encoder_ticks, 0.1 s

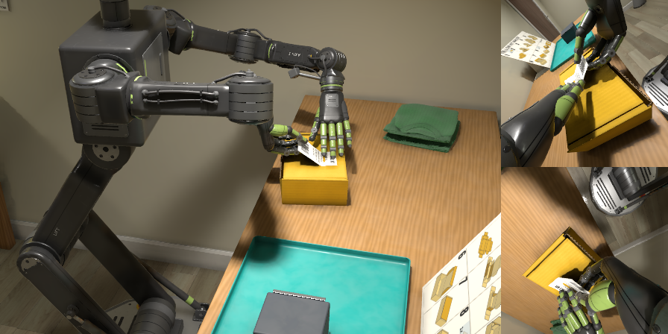R joints 93 6 -109 112 51 -72 -73, 444 74 956, 91 24 -34, -35 2 -93, 7, tips 16 35 124, 23 56 126, 4 57 125, -13 54 122, -27 55 109. L joints 58 44 -58 84 -85 74 125, 505 187 904, 0 2 -100, -10 99 2, 30, tips 56 -104 74, 27 -144 97, 4 -155 99, -17 -145 97, -40 -122 85. Torso joints 444. Base. Camera 529 -1366 1732, -13 85 -50, 99 14 -2
3111,2117,813,3326,2625,1228,1216,7,16,35,124,23,56,126,4,57,125,-13,54,122,-27,55,109,2704,2546,1393,3000,1077,2886,3473,30,56,-104,74,27,-144,97,4,-155,99,-17,-145,97,-40,-122,85,444,0,0,2048

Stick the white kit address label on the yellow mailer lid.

3111,2117,813,3326,2625,1228,1216,16,15,32,124,21,67,125,4,62,125,-13,63,122,-27,60,109,2706,2546,1390,3000,1071,2889,3478,28,56,-104,74,27,-144,97,3,-150,105,-17,-145,97,-40,-122,85,444,0,0,2048
